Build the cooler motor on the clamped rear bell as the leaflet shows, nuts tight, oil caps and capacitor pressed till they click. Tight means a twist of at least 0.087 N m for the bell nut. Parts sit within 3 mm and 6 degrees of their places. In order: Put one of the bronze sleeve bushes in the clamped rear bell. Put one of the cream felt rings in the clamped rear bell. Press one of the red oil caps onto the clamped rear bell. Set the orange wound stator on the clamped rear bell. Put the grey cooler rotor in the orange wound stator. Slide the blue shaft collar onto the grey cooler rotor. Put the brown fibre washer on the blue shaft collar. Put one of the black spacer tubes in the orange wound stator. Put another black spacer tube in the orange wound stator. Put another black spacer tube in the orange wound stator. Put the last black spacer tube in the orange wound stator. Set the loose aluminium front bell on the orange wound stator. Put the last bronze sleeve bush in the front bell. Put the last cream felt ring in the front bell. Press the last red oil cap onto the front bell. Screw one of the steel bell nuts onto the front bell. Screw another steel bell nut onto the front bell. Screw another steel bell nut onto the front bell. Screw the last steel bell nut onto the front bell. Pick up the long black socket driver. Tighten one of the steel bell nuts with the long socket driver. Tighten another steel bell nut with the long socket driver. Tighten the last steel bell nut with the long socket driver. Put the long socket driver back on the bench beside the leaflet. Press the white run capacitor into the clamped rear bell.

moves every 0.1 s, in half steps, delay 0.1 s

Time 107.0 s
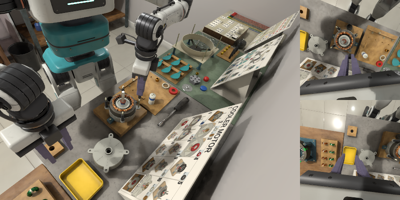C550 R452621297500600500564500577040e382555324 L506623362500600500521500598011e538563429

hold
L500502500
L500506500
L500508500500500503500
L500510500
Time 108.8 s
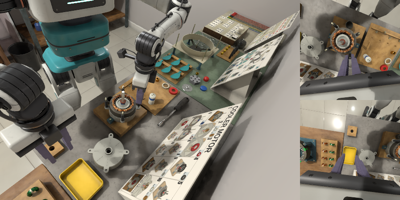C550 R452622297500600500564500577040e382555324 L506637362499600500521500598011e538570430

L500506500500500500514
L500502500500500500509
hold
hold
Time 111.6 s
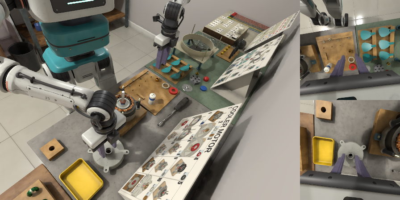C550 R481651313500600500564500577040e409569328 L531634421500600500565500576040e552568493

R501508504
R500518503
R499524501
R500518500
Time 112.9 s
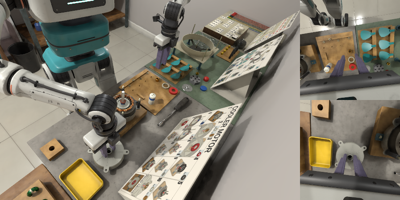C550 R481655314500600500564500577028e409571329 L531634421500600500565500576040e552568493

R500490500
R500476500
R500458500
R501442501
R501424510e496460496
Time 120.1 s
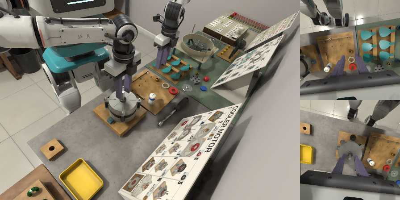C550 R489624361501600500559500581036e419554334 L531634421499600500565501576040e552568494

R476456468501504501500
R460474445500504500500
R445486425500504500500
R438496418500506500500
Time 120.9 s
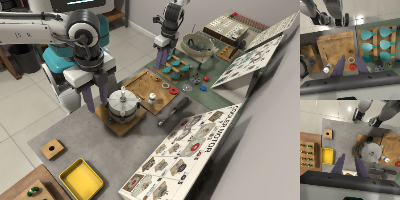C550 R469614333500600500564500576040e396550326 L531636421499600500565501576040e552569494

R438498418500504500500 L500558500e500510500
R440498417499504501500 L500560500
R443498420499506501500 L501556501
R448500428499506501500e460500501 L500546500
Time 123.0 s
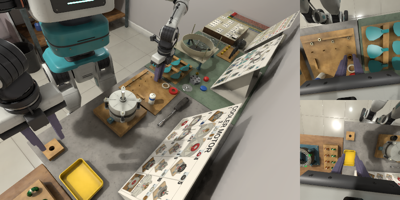C550 R446614302500600500569500572040e375553325 L531658421500600500565500576022e552575492

hold
hold
L500496500
L499488499
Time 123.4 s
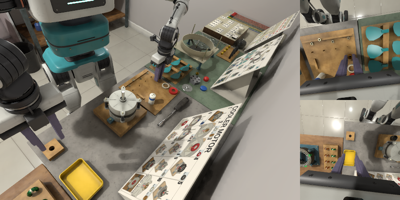C550 R446614302500600500569500572040e375553325 L531658421500600501565500576019e552575492

L493470490
L484454477
L468446453
L455444436
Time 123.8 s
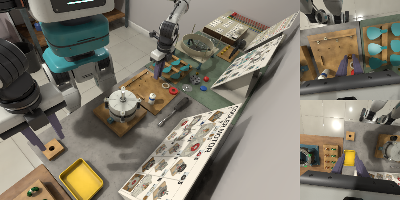C550 R446614302500600500569500572040e375553325 L529650418500600500565500576019e552574490

L449444427e505486405
L447448424e500482402
L448448423
L448448423
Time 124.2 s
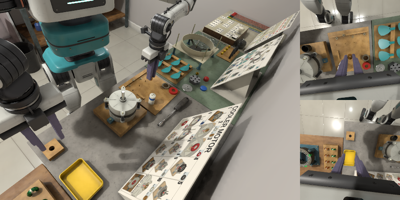C550 R446614302500600500569500572040e375553325 L518638401500600501565499576019e553571470

L447448424
L447448424
L448448426
L447448424
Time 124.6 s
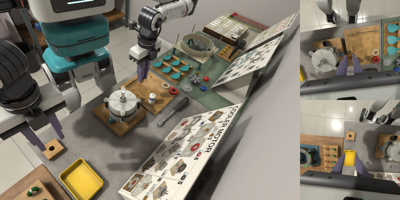C550 R446614302500600500569500572040e375553325 L506627385500600501565499576019e549567449

L447450424e457464423
L448452426
L455460433
L461474443
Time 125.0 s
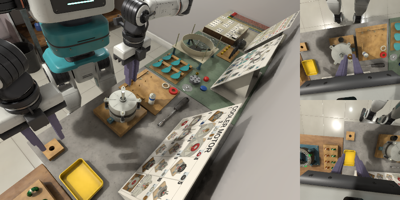C550 R446614302500600500569500572040e375553325 L495616368500600501565499576019e538560430

L473498459
L484518477
L493520490
L499512499
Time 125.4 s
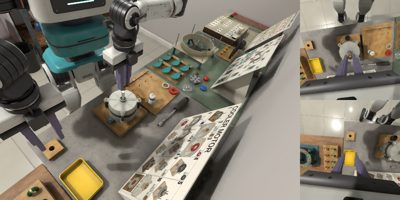C550 R446614302500600500569500572040e375553325 L489616361500600501565499576019e531559422

hold
hold
hold
L501500499
L501502499
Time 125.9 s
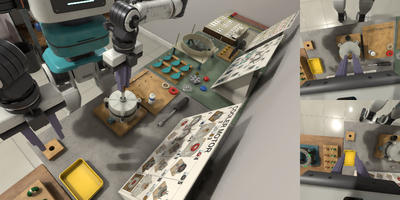C550 R446614302500600500569500572040e375553325 L489617361500600500565500576019e531560422

L500504497
L499508499497500500500
L500510500
L500512500500500500500
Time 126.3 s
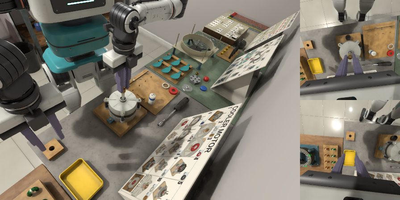C550 R446614302500600500569500572040e375553325 L489618360500600500565500576019e531561422

L500512500
L500512500
L500510500
L500510500
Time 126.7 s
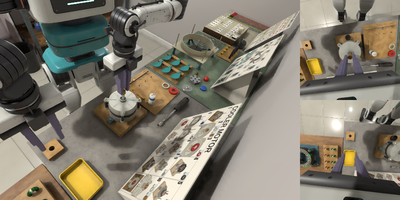C550 R446614302500600500569500572040e375553325 L490621360500600500565500576019e532562422

L500510500
L500510500
L500510500
L500512500
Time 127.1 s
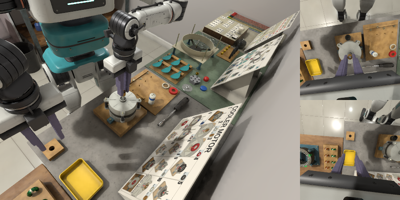C550 R446614302500600500569500572040e375553325 L490623360500600500565500576019e532563422

L500512500
L500512500
L500510500
L500510500
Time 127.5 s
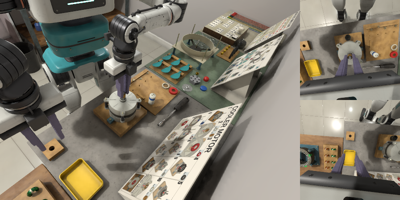C550 R446614302500600500569500572040e375553325 L490625360500600500565500576019e532565422

L500510500
L500512500
L500512500
L500510500
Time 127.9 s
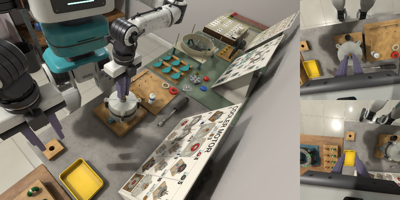C550 R446614302500600500569500572040e375553325 L490628360500600500565500576019e532566422

L500510500
L500512500
L500512500
L500510500
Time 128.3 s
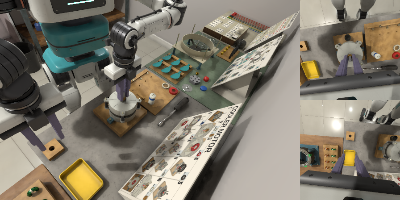C550 R446614302500600500569500572040e375553325 L490630360500600500565500576019e532567422

L500510500
hold
hold
hold
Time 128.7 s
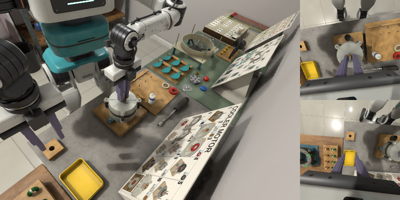C550 R446614302500600500569500572040e375553325 L490632360500600500565500576019e532568422

L500502500
L500500500500500500515
L500500500500500500509
hold
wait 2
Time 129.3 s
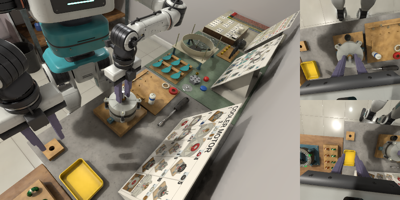C550 R446614302500600500569500572040e375553325 L490632360500600500565500576034e532568422

hold
L500498500
L500484500
L500468500
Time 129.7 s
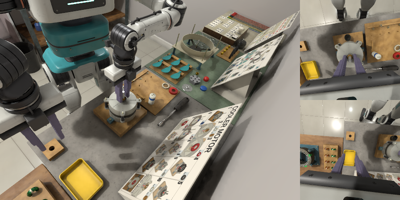C550 R446614302500600500569500572040e375553325 L490632360500600500565500576028e532568422

L500450500e499468496
L501438501500500500526e499464499
L511446512e507472507
L526466525e520486522
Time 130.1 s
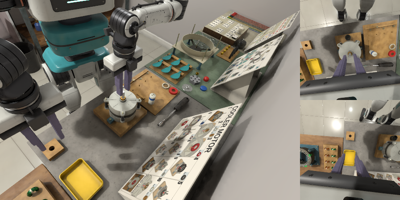C550 R446614302500600500569500572040e375552325 L490621360500600499565500576028e532562422

L546492542e538496544
L561518558
L567538567
L565548565
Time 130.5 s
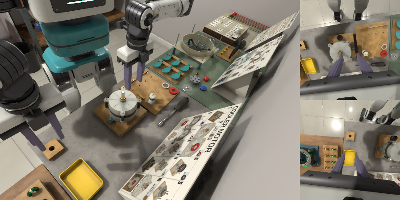C550 R446614302500600500569500572040e375553325 L501620371500600499565501576054e540562432

L565552562
L565554562
L565554562
L564554564e522516580
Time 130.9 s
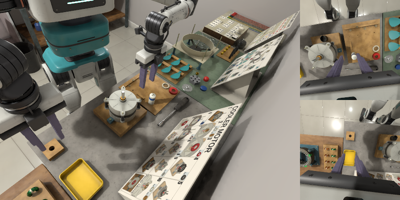C550 R446614302500600500569500572040e375553325 L515632385500600499565501576054e549568450

L564556564
L564556561
L564556561
L563554559
